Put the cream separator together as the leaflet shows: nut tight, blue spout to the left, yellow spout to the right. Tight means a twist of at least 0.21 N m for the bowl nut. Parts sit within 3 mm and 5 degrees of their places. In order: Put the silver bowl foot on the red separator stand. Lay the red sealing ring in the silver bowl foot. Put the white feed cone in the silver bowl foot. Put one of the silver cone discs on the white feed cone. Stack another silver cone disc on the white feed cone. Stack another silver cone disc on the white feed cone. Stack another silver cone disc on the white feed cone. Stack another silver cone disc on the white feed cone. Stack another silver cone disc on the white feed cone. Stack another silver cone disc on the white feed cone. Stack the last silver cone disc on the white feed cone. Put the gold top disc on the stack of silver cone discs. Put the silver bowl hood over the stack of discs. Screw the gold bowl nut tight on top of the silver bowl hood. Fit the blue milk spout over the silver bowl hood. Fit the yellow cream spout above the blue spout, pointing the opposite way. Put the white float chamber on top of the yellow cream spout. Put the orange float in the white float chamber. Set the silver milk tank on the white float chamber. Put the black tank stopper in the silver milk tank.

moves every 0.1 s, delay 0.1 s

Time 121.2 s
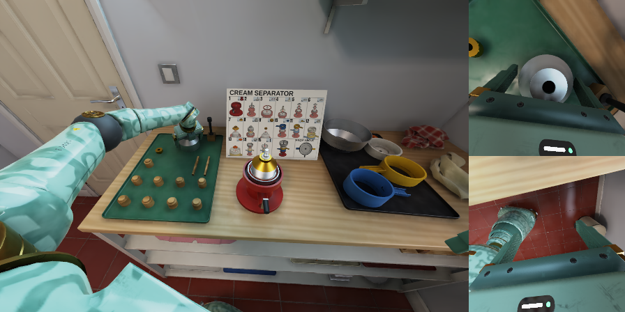C543 R612576272502600500600498497110e635539206 L443623404476590535585502552110e422552325 E523543

hold
L500499499500501500476
hold
hold
hold
hold
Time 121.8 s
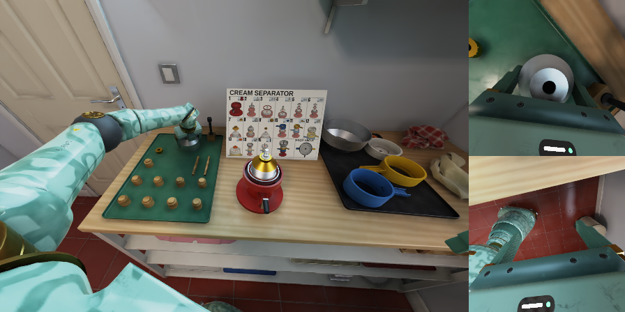C543 R612576272502600500600498497110e635539206 L443623404477590536586502552092e421553325 E523543

hold
L500493500
L501486499
L508479494
L517474488500498500500
L527465483500494500500
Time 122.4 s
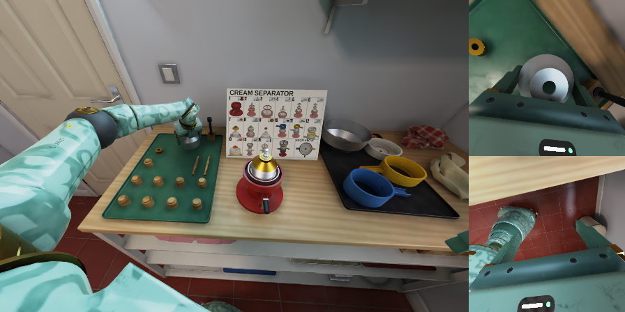C543 R612576272502600500600498497110e635539206 L447615402476590536585502552092e420548325 E523543

L534457478500490500500
L538454475500484500500
L540453473499480500500
L541454471499478500500
L542456468499478500500
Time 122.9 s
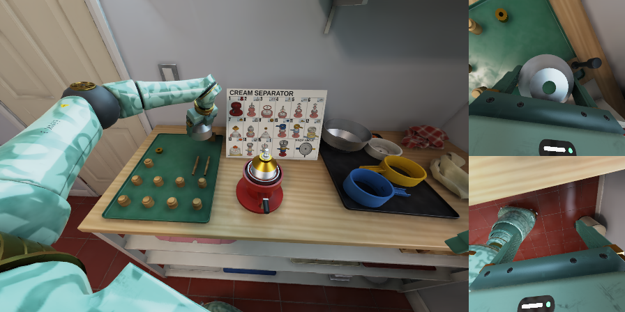C543 R612576272502600500600498497110e635539206 L467591389467590527566501575092e430535327 E523543

L543460464499477500500
L544464461500477500500
L545469458500478500500
L546474456499478500500e542475494
L546478453499477500500
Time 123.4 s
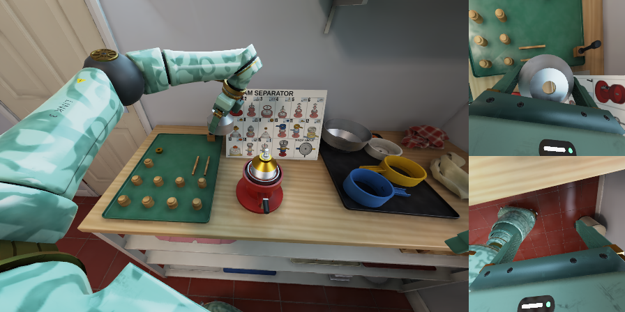C543 R612576272502600500600498497110e635539206 L491574368459590512530501595092e450521327 E523543

L545481450500478500500e540482490
L544485449500481500500e535487489
L543487450499484500500
L540491454499490500500
L535495460500495500500e526494488
